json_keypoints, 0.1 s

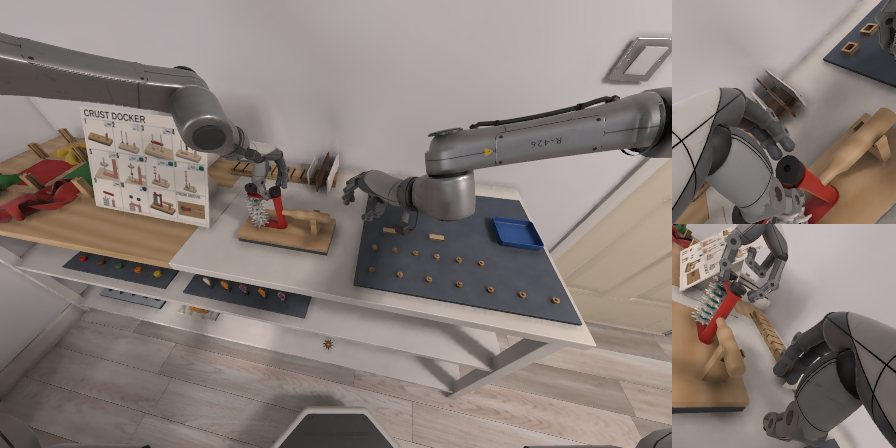R 577 -52 134, 31 28 -91, 66 62 42, 40, tips 14 23 134, 26 79 135, 7 79 136, -11 43 71. L 617 157 161, -1 -1 -100, -91 43 0, 40, tips 14 -23 134, 26 -79 136, 7 -79 135, -11 -43 71. Base. Head 0 46. Camera 136 1 531, 70 0 -72, 0 -100 0
{"right": {"points": [539.5, -85.4, 242.8, 557.1, -70.2, 121.4, 596.5, -33.0, 146.4], "thumb": [14.0, 22.8, 134.2], "index": [25.9, 78.8, 135.4], "middle": [6.7, 78.6, 135.8], "ring": [-10.8, 43.1, 71.3]}, "left": {"points": [617.5, 157.6, 281.4, 589.6, 169.4, 161.5, 644.0, 143.8, 161.4], "thumb": [14.0, -22.6, 134.2], "index": [25.9, -79.1, 135.7], "middle": [7.4, -78.9, 135.3], "ring": [-10.9, -43.3, 71.2]}, "base": [0.0, 0.0, 0.000], "head": [0.002, 0.797]}

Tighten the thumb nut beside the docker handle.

{"right": {"points": [539.6, -85.6, 242.8, 557.1, -70.4, 121.3, 596.7, -33.1, 146.5], "thumb": [14.1, 22.3, 134.2], "ring": [-10.8, 43.1, 71.4]}, "left": {"points": [617.5, 156.1, 284.6, 586.7, 157.6, 164.8, 647.1, 154.2, 164.5], "thumb": [13.7, -21.9, 134.1], "index": [25.9, -79.3, 135.0], "middle": [7.3, -79.0, 135.3], "ring": [-10.9, -43.0, 71.2]}, "base": [0.1, 0.2, 0.000], "head": [0.003, 0.797]}
